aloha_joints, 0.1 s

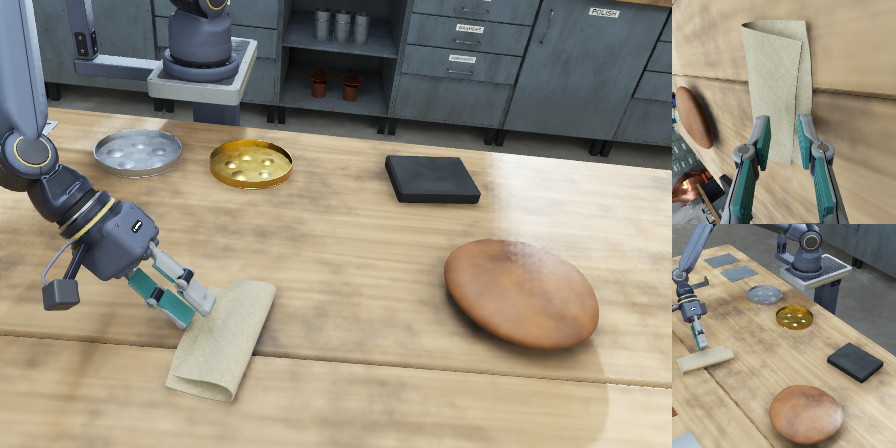R joints 32 64 39 85 16 42 -16, 620 90 34, 10 70 -71, -9 -70 -71, 26. Camera 1067 214 499, -80 5 -59, -1 99 11
[0.565, 1.109, 0.683, 1.478, 0.276, 0.741, -0.279, 0.27]

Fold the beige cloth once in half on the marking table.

[0.545, 1.061, 0.664, 1.425, 0.210, 0.855, -0.311, 0.68]
